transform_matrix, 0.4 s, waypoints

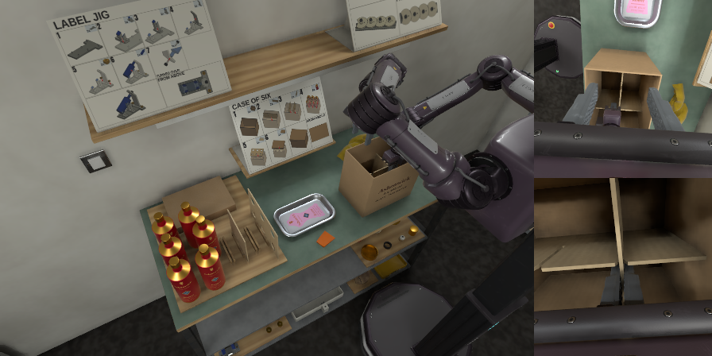R 468 -14 141, -1 -1 -100, 1 -100 1, 3. L 483 189 411, -1 0 -100, 100 1 -1, 60. Base. Camera -192 861 1214, 61 -27 -75, -44 -90 -4
right matrix: 1.000 0.013 -0.006 0.468 0.013 -1.000 -0.006 -0.014 -0.006 0.006 -1.000 0.141; gripper: 0.003
left matrix: -0.013 1.000 -0.005 0.483 1.000 0.012 -0.003 0.189 -0.003 -0.005 -1.000 0.411; gripper: 0.060
base: 0.000 0.000 0.000

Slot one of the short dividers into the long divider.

right matrix: 1.000 0.013 -0.005 0.468 0.013 -1.000 -0.005 -0.014 -0.005 0.005 -1.000 0.141; gripper: 0.020
left matrix: -0.013 1.000 -0.005 0.483 1.000 0.013 -0.002 0.189 -0.002 -0.005 -1.000 0.411
